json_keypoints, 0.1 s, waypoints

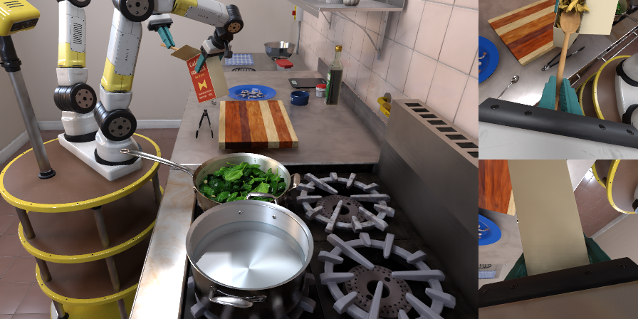R 512 -156 255, 5 64 -77, -100 9 0, 70. L 532 101 306, -5 -66 -75, -100 8 -1, 11. Camera -427 -1225 624, 63 59 -50, 68 -73 0
{"right": {"points": [505.2, -232.4, 346.9, 556.5, -159.8, 254.6, 467.1, -151.8, 254.8]}, "left": {"points": [538.4, 181.0, 395.8, 516.9, 102.6, 306.2, 547.6, 100.1, 306.4]}}

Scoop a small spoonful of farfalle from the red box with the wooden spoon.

{"right": {"points": [504.2, -233.1, 345.6, 553.4, -158.6, 255.0, 469.2, -151.1, 254.8]}, "left": {"points": [539.1, 183.1, 396.1, 522.6, 103.3, 307.4, 542.5, 101.7, 307.4]}}
